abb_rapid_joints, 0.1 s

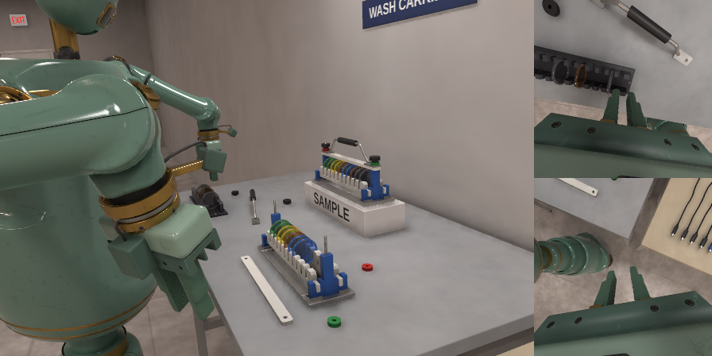R joints 93 92 -83 137 -109 90 136, 328 -317 202, 14 27 -95, 88 -48 0, 26. L joints 66 130 -89 123 115 -71 36, 150 564 128, 0 -1 -100, 43 -90 1, 14. Torso joints 356. Base. Camera 466 -705 434, -11 96 -24, 99 9 -8
T_ROB_R: MoveAbsJ [92.6,92.4,-83.2,137.1,-108.6,89.7,136.2], vmax, fine, tool0;
T_ROB_R: g_MoveTo 25.7;
T_ROB_L: MoveAbsJ [65.6,129.9,-89.3,122.5,114.7,-70.8,36.5], vmax, fine, tool0;
T_ROB_L: g_MoveTo 13.9;
Set_torso [356.4];
Set_base [0.0,0.0,0.0];

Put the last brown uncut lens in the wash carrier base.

T_ROB_R: MoveAbsJ [92.5,92.4,-83.3,137.1,-108.7,89.6,136.4], vmax, fine, tool0;
T_ROB_L: MoveAbsJ [69.2,131.2,-94.3,112.3,117.8,-71.5,23.6], vmax, fine, tool0;
Set_torso [357.3];
